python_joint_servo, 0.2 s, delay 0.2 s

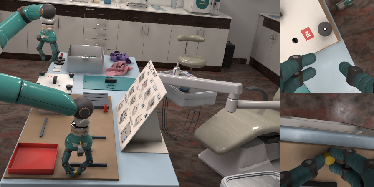R joints 127 83 -118 82 -66 73 6, 536 -432 27, -5 -1 -100, -98 -17 5, 5, tips 0 -11 145, 12 11 146, -12 9 146. L joints 127 96 -70 127 -58 101 -147, 351 267 204, -1 0 -100, -87 50 1, 33, tips 0 26 145, 12 -25 146, -12 -24 146. Torso joints 406. Base. Camera 571 -1431 720, 14 92 -37, 99 -11 10
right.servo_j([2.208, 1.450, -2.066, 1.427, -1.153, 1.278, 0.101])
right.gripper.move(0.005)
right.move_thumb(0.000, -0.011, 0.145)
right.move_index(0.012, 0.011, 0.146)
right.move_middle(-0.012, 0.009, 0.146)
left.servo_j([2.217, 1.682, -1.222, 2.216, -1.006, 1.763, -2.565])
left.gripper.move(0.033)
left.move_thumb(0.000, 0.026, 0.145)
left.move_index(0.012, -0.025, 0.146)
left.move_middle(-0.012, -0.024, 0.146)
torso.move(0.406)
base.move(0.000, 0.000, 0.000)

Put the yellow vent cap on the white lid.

right.servo_j([2.292, 1.455, -2.031, 1.519, -1.164, 1.356, 0.214])
right.gripper.move(0.000)
right.move_thumb(0.000, -0.002, 0.141)
right.move_index(0.012, 0.004, 0.143)
right.move_middle(-0.012, 0.004, 0.143)
left.servo_j([2.216, 1.683, -1.222, 2.216, -1.006, 1.763, -2.567])
